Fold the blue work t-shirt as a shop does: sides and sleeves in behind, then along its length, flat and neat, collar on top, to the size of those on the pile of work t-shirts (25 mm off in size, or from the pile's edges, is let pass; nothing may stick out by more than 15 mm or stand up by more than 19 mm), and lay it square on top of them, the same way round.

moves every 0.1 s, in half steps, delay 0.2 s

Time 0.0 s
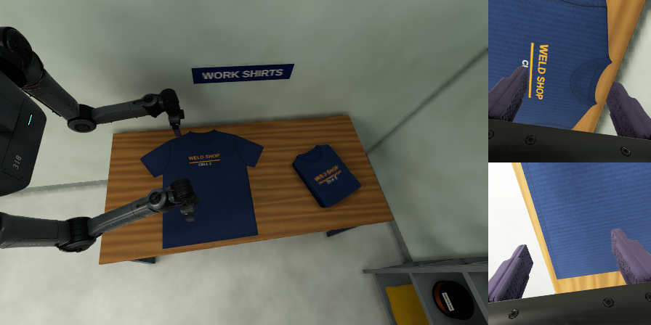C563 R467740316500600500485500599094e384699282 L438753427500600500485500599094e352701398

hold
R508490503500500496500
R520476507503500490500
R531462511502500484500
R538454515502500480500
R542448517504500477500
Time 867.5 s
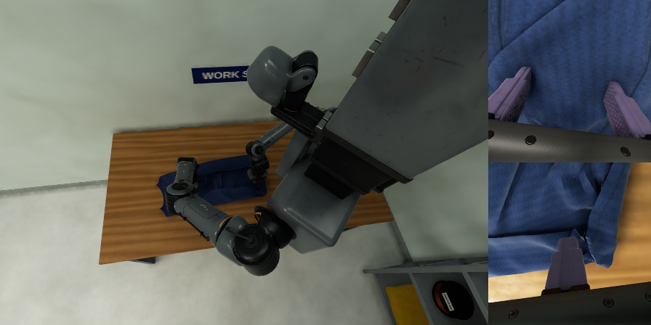C563 R542795369500600500597500526000e589710424 L458811365500600500475500597087e465690311

R487508479
R493504488
R498502496
L502506499
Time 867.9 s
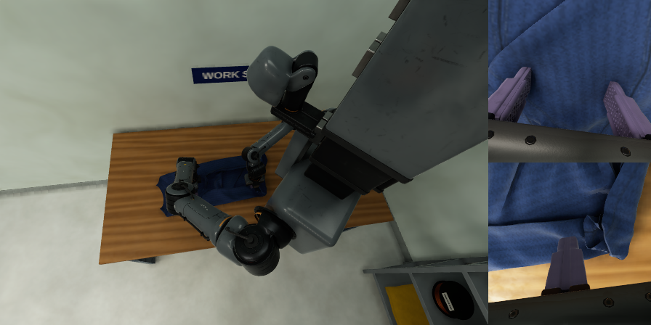C563 R539797364500600500597500526000e584713420 L458811365500600500475500597087e465690311

hold
R502502499
R502508499
R501514497 L502508499
R502518495
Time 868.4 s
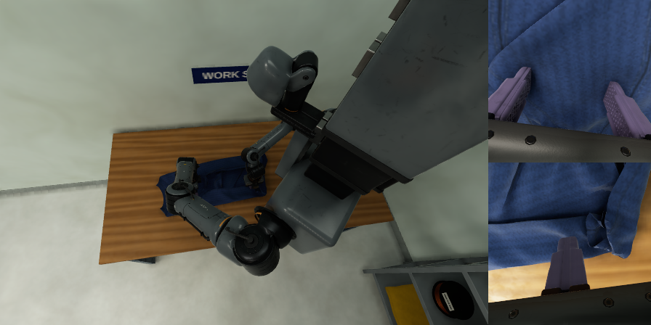C563 R539798363500600500597500526000e585713420 L458811365500600500475500597087e465690311

R502520495
R501520497
R501518497
R501518497
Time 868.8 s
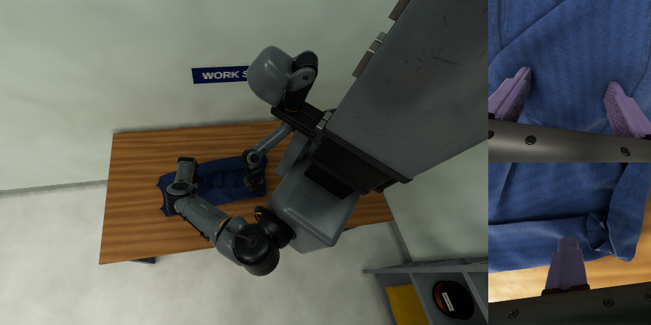C563 R539802363500600500597500526000e585714419 L458811365500600500475500597087e465690311

R501518497498502501500
R502516499
R504514500
R507512501
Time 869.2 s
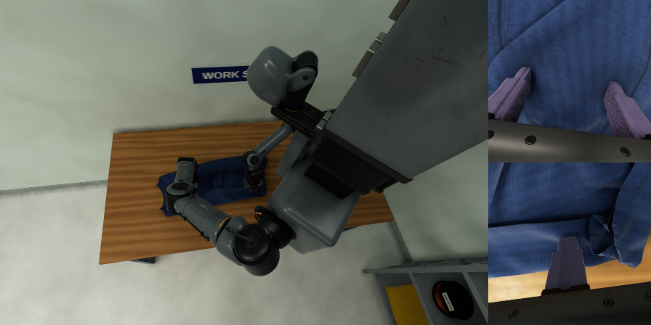C563 R539806362500600500597500525000e586715418 L458811365500600500475500597087e465690311

R514510503
R521508504 L502506499
R526506505
R527504508
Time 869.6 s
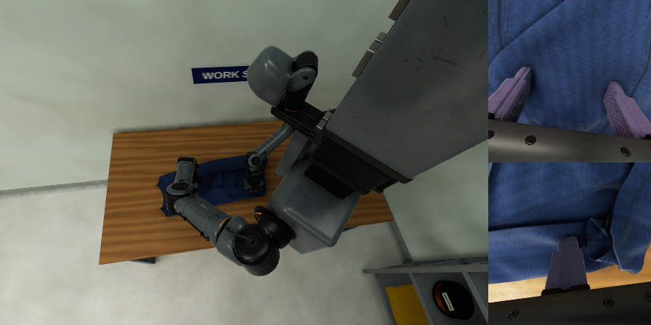C563 R541808362500600499597500525000e588715419 L458811365500600500475500597087e465690311

R527502508 L502508499
R526500506
R528500506
R529500508
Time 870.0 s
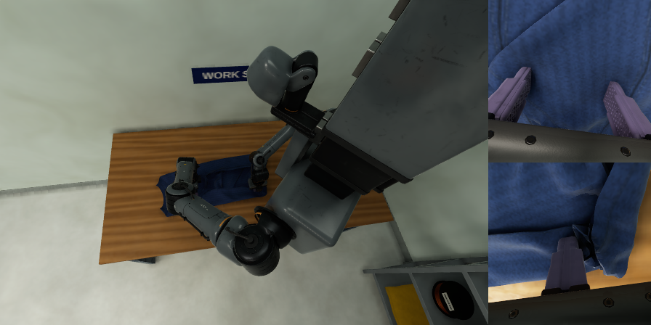C563 R547809364500600499597500525000e593713421 L458811365500600500475500597087e465690311

R529500508
R529500508
R529500508 L502506499
R529498508
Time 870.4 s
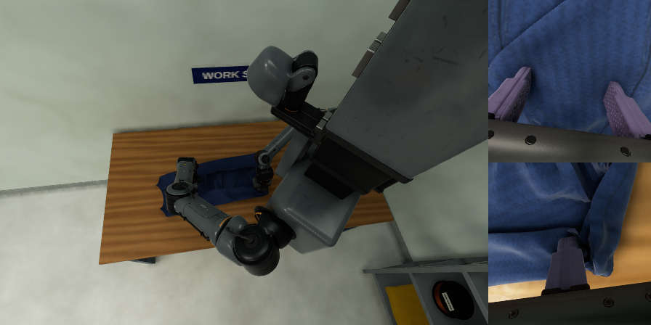C563 R553809365500600499597500525000e598711424 L458811365500600500475500597087e465690311

R531500507
R531500507
R529500508
R530502509
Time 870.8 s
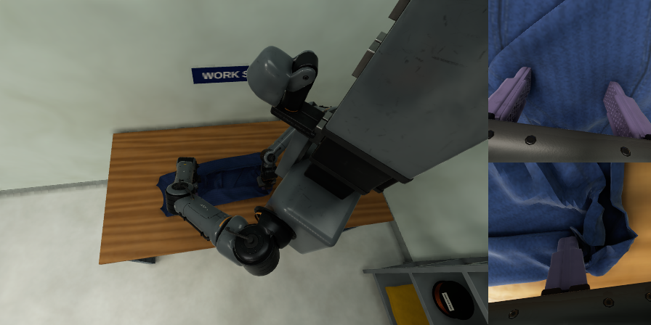C563 R559809367500600499597500525000e603709426 L458811365500600500475500597087e465690311

R531502507
R531502507
R532502509
R532502509
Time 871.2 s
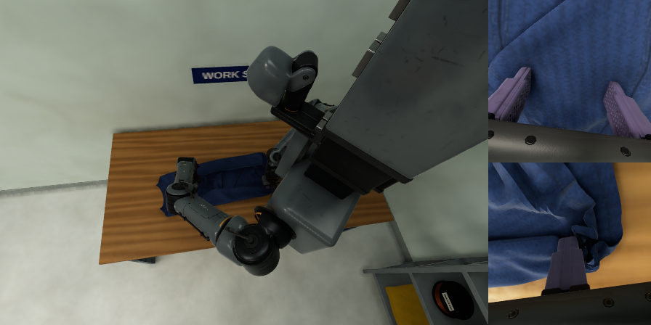C563 R566809369500600499597500525000e608706428 L458811365500600500475500597087e465690311

R529502508
R529502508
R529502508
R531500507
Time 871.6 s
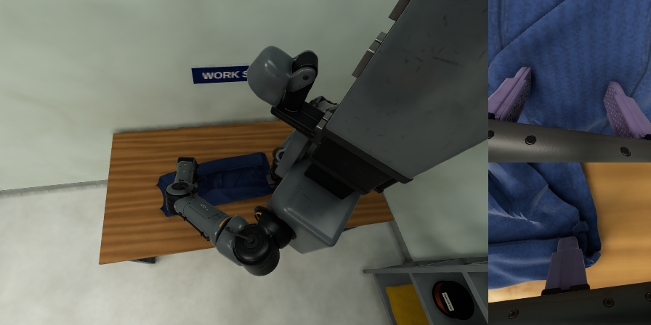C563 R572809370500600499597500525000e613703430 L458811365500600500475500597087e465690311

R533500508
R532502509
R529502508
R526500506
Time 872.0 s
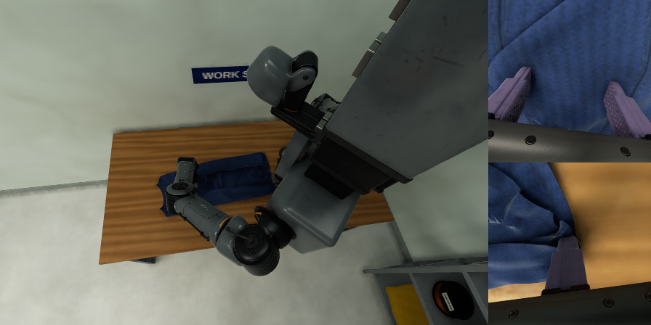C563 R579810372500600499597500525000e618699431 L458811365500600500475500597087e465690311

R524498505 L502508499
R519492505
R516484507
R513478505
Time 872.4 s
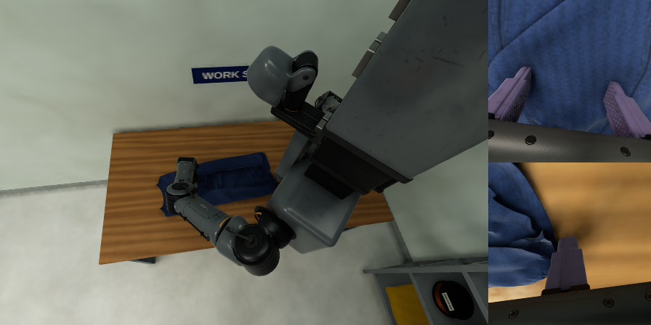C563 R584809374500600499597500525000e622696432 L458811365500600500475500597087e465690311

R510474504
R506476504
R500478506
R496480506
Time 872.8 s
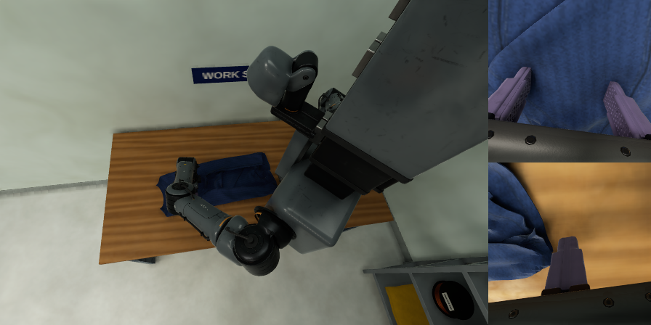C563 R587804375500600499597500525000e625692434 L458811365500600500475500597087e465690311

R495482504
R493484505e492494506
R493482503
R491484504
